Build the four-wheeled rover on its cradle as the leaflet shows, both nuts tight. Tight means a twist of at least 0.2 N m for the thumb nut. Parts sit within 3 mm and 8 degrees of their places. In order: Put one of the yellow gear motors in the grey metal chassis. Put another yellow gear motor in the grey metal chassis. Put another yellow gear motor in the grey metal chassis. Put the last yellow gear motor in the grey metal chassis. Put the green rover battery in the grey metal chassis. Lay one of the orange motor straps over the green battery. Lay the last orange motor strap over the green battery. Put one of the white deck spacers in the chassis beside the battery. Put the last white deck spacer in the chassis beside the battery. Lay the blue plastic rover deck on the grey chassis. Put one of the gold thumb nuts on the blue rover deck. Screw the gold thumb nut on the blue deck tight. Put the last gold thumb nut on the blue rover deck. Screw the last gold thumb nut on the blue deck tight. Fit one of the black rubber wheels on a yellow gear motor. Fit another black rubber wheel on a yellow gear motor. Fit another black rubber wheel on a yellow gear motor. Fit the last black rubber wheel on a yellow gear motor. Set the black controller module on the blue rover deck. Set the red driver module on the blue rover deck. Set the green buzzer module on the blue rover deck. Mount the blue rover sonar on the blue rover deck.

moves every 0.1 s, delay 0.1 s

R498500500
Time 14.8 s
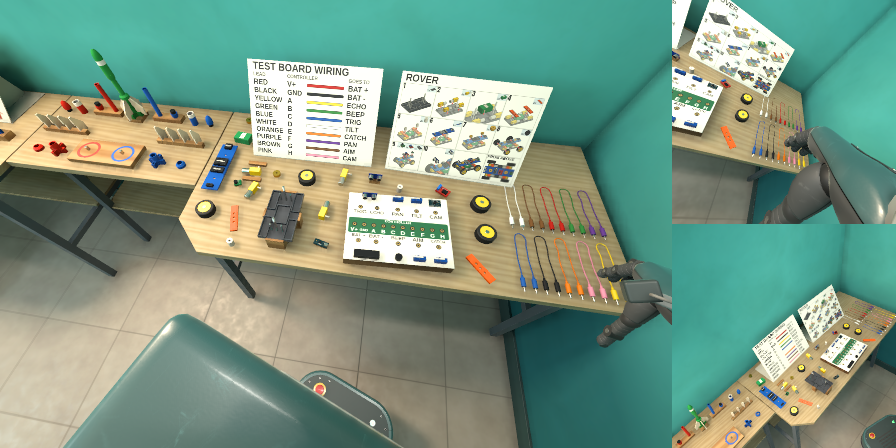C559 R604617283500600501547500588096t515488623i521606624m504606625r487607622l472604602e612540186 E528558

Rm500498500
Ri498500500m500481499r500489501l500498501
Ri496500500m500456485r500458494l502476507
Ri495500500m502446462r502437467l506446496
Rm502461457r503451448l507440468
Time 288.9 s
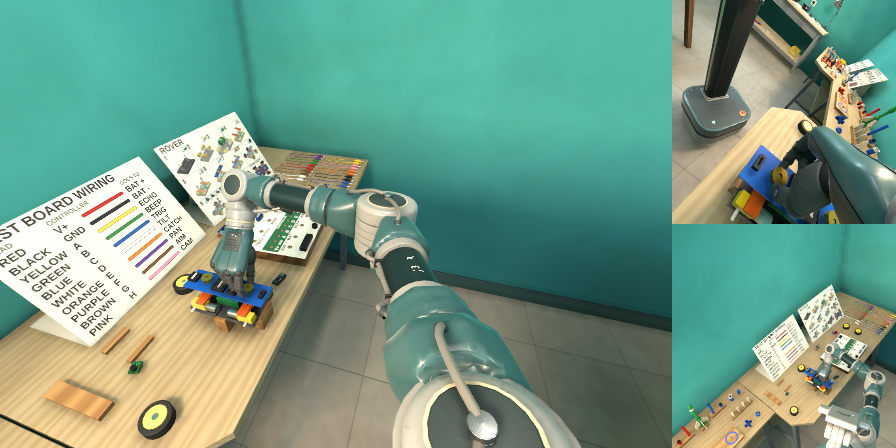C537 R446629360501600500478500402009t515530624i515563625m507545563r489543556l478542551e517575345 E447537

R500499498500513501500
R500499498500514500500
R500499498500514500500t505531487
R501499498500513500500
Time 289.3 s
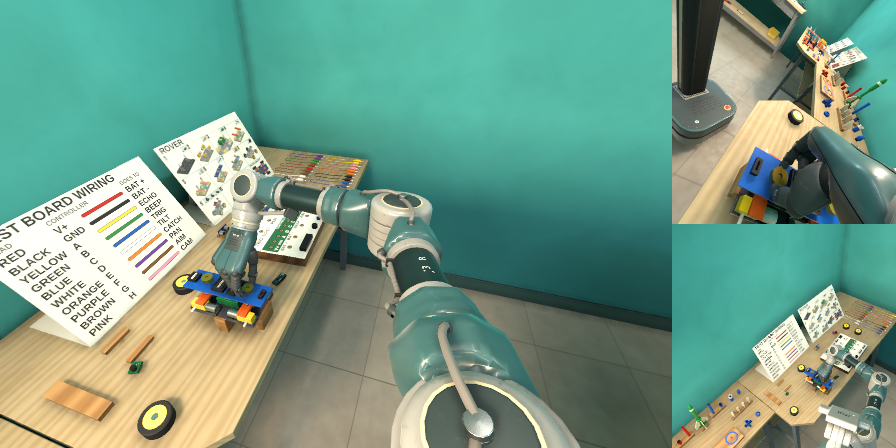C537 R446629360500600500459501409010t515530624i515563625m507545563r489543556l478542551e522575345 E447537

R501499499500513500500
R501499499500514500500
R501499499501514501500
R501499498501513501500
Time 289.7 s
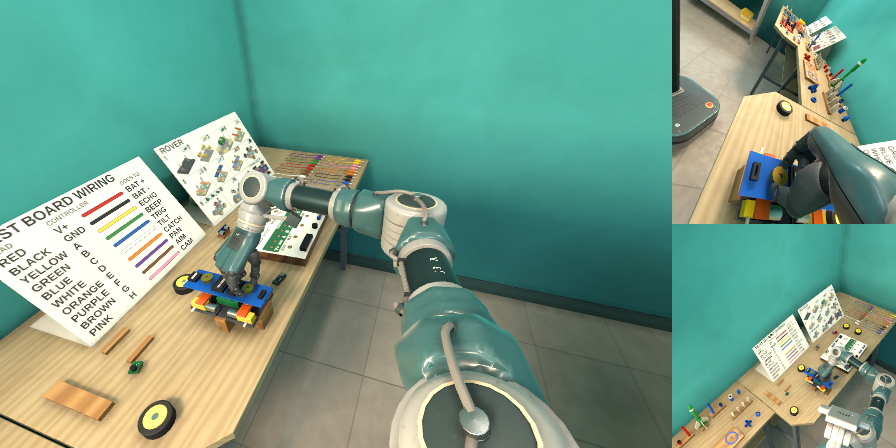C537 R446629360500600500442500419010t516530624i515563625m507545563r489543556l478542551e528575344 E447537

R501499498500513500500e512495499
R501499498500513500500
R501499498500514500500
R501499498500514500500
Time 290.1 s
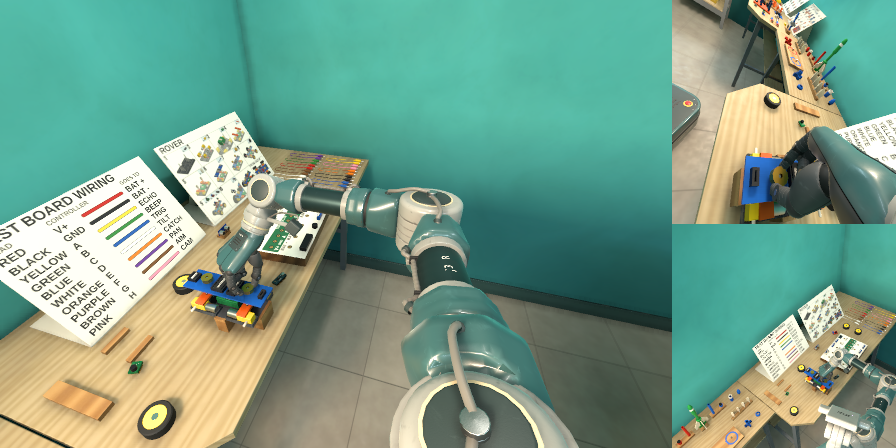C537 R446629360500600500427500431010t515529624i515563625m507545563r489543556l478542551e534573344 E447537

R501499498500513500500
R501499498500511500500
R500499498500507500500
hold
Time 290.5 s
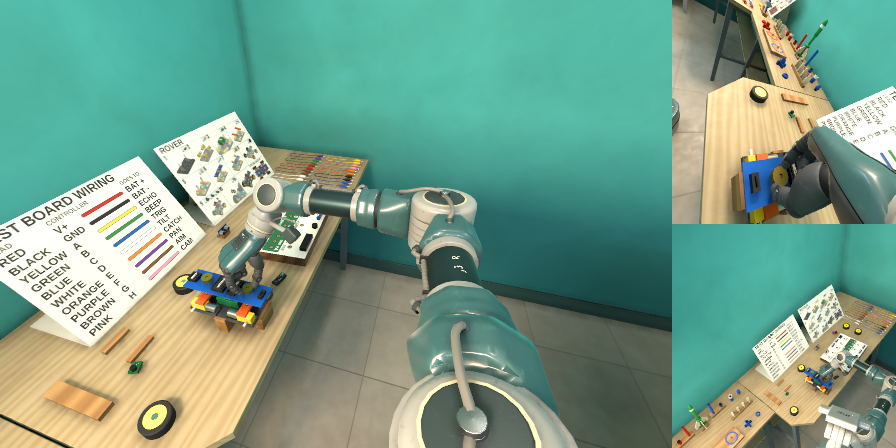C537 R446629360500600500416500446010t515530624i515563625m507545563r489543556l478542551e539573343 E447537

hold
Rt503521493i504480493
R500498498501497500500t501505499i501495499
R500494497501482500500t500499500i500501500
R500491496500465500500t500499500i499501500
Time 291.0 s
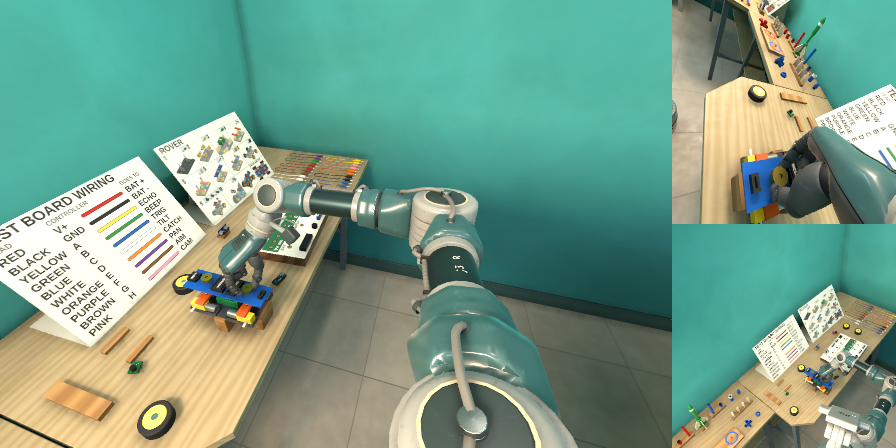C537 R446629360500600500416500445011t515529624i516564626m507545563r489543556l478542551e539573343 E447537

R499493497500457500500t500498500i500501500
R499497498500455499500t500498500i500502500e454501504
R499499499500455499500t500495500i500505500m500500502r500499502l500499501
R500498499500455499500m500499506r500498504l501497503
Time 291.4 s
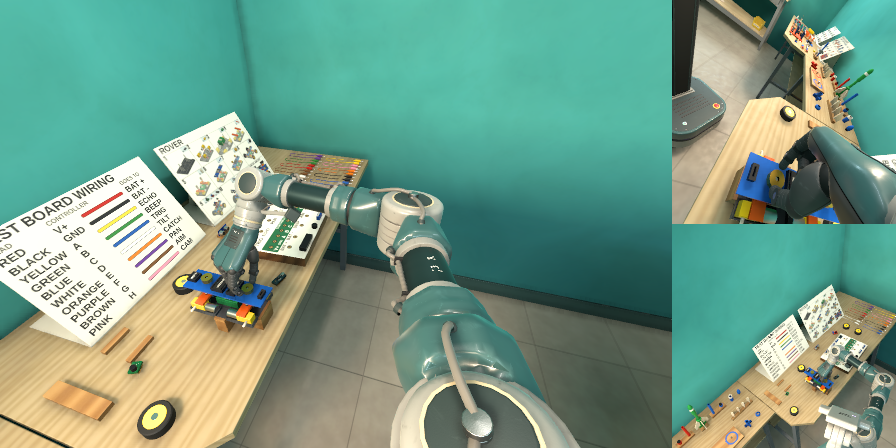C537 R446627359500600501459500409014t515526624i515566626m507545563r489543556l478542551e524574345 E447537

R501499498500455499500t500498500m500498508r500499503l500499504
R500500498500459499500m499499507r500499506l501499503
R500504498500474499500m499500505
R501506499r500499505l500500503
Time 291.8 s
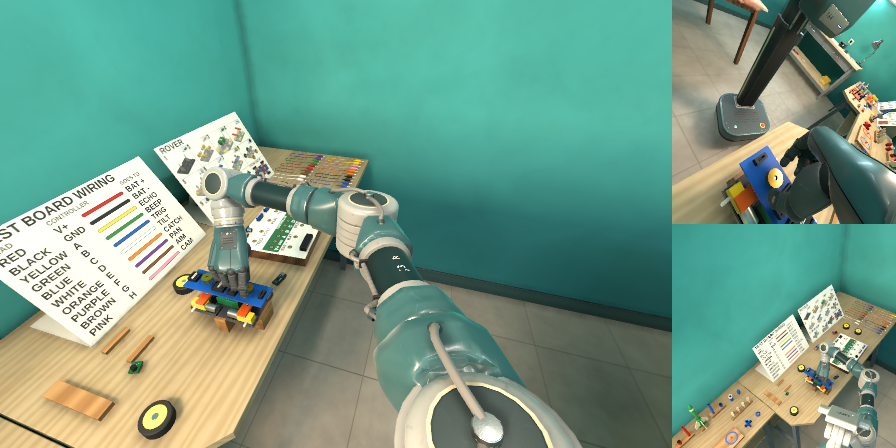C537 R446627359500600500521500402019t515523624i515570626m507543571r490541561l478540555e507574344 E447537

R502505499r500500502l500500503
Rr500500502
Rl501500502
hold
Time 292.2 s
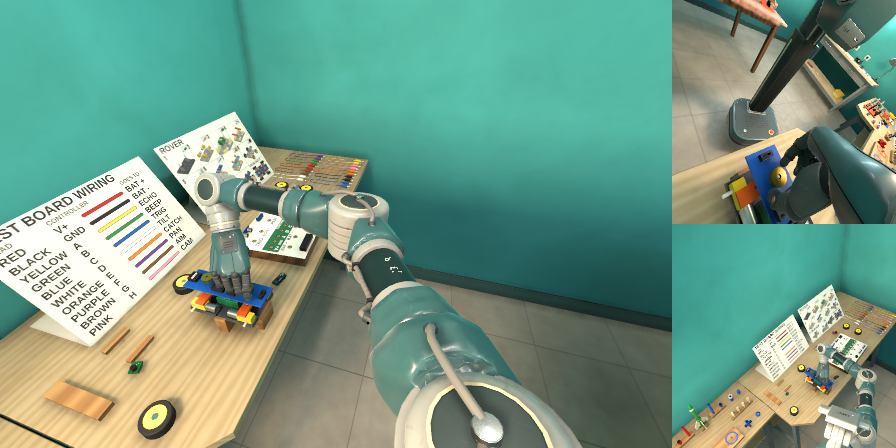C537 R446629359500600500530500404019t515523624i516570626m506544574r490540565l478539558e505575344 E447537

hold
R501500500t500502500i500497500
R501500501t500508500i500495500
R501500500500499500500t500510500i500494500
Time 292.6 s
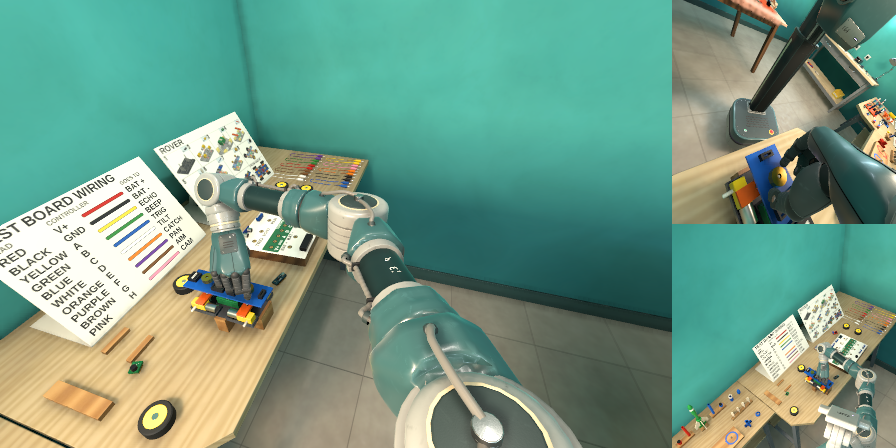C537 R446629360500600500530500404017t515524624i516569626m506544574r490540566l479539559e505575344 E447537

Rt500504500i500494500
Rt500505498i500493498
Rt502520493i503478492m500500498r500500497l500500498
Rt504534485i506467484m500500497
R500499499501501500500t504538482i507463481m500500497r500500497l501500497
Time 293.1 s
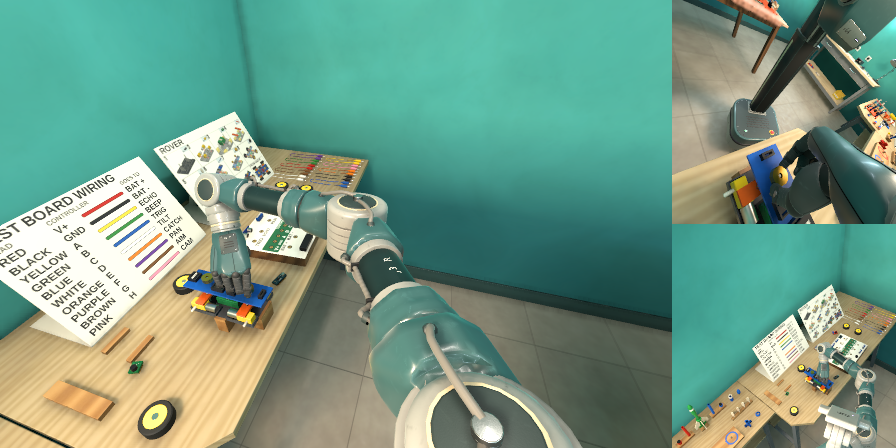C537 R446629360500600500530500405010t515529624i515564625m506544573r490540565l479539558e505575344 E447537

R501499499500506500500m500500497r500500497e502496501
R501498499500511500500t505534485i507466484m500500497l501501498
R501498499500513500500t505528489i505472488m500500497r500500497l500500498
R501499498500514501500t506527489i505473488m500500497l500500498
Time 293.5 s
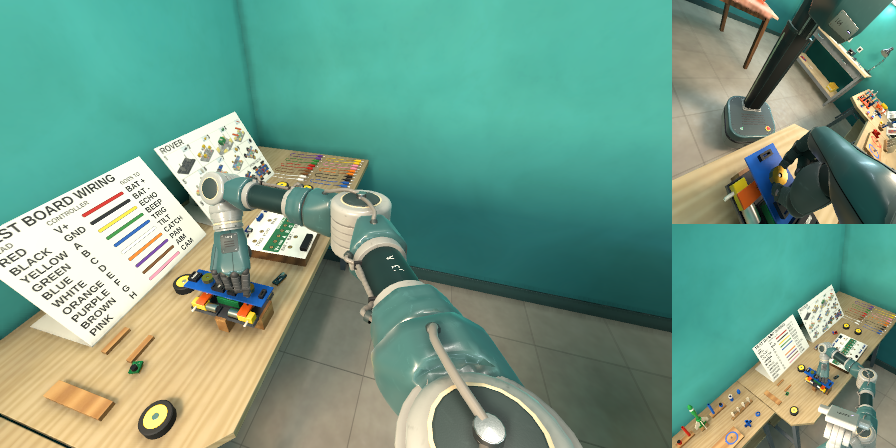C537 R446629360501600500520500402008t513530624i515563625m506544569r490540561l479540555e507574344 E447537

R501499498500514501500t504520493i503481493m500500497r500501497l500500498
R501499498500513500500m500500497r500501497l500501498
R500499498500513500500t504524492i504478492m500500497l500501498
R500499498501514500500t505528489i505474489r500501498
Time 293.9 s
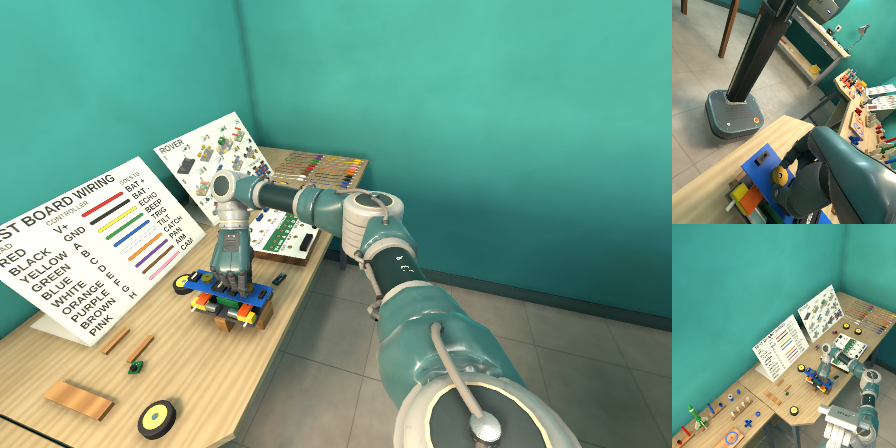C537 R446629360500600500500500400009t514530624i515564625m506544565r490541558l478540553e511575344 E447537

R501499498501514500500t506533486i506469486m500501498l500501499
R501499498500514500500t505530488i505472488r500501499l500501499
R501499498500513500500t506533486i506469486r500501499
R501499498500513500500t507537483i506466483r500501499
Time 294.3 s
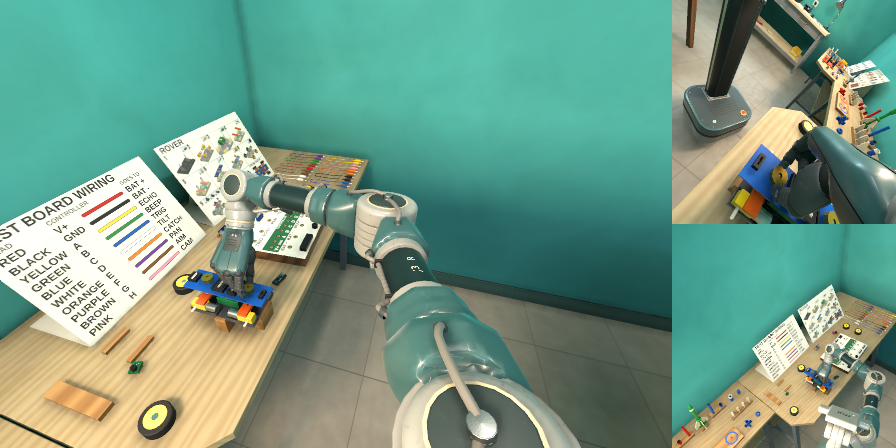C537 R446629360500600500480500402009t513530624i516563625m506545562r490542556l478542551e517575345 E447537

R501499498500513501500t509538481i506465481
R501499498500514501500t509538482i506466482
R501499498500514500500t509537483i506467483
R501499498500513500500t508536484
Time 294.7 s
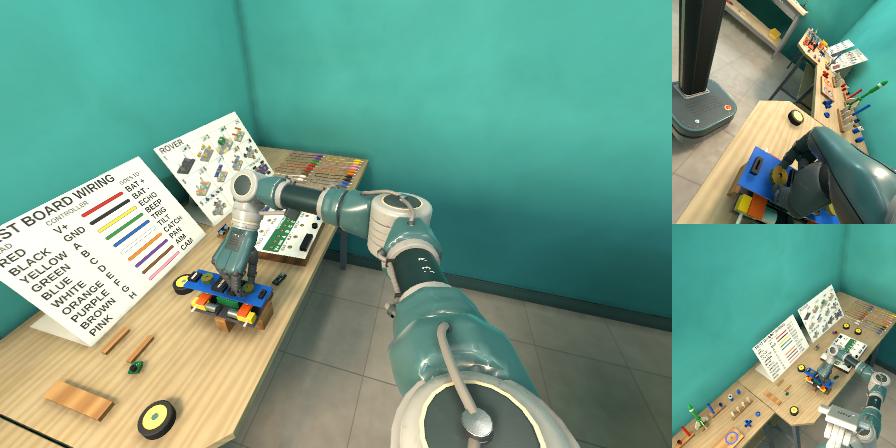C537 R446629360500600500461500408009t513530624i516563625m506545562r490543556l478542551e523576345 E447537

R501499498500513500500t509535484i506468484
R501499498500514500500t509534485i506469485
R501499498500514500500t508533486i505470487e513497499
R501499498500513500500i506471487
